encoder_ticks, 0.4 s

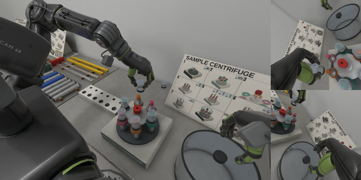R joints 121 91 -82 114 112 -89 -5, 341 -369 243, 0 0 -100, 81 58 0, 49, tips 15 15 124, 23 79 126, 6 79 125, -10 40 66, -21 39 60. L joints 138 23 -106 112 104 -52 36, 390 -33 241, 11 9 -99, -61 79 0, 22, tips 14 -26 124, 24 -61 125, 6 -66 125, -10 -43 56, -22 -42 51. Torso joints 331. Base. Camera 67 -307 550, 57 54 -62, 67 -74 -3
3430,3086,1116,3348,3323,1038,1987,49,15,15,124,23,79,126,6,79,125,-10,40,66,-21,39,60,3615,2313,847,3324,3235,1451,2457,22,14,-26,124,24,-61,125,6,-66,125,-10,-43,56,-22,-42,51,331,0,0,2048

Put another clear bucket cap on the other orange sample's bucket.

3430,3086,1115,3349,3322,1039,1987,49,15,14,124,23,79,126,6,79,125,-10,40,65,-21,39,59,3624,2304,834,3363,3212,1476,2496,7,16,-47,118,22,-52,122,6,-54,120,-11,-43,55,-22,-42,50,331,0,0,2048
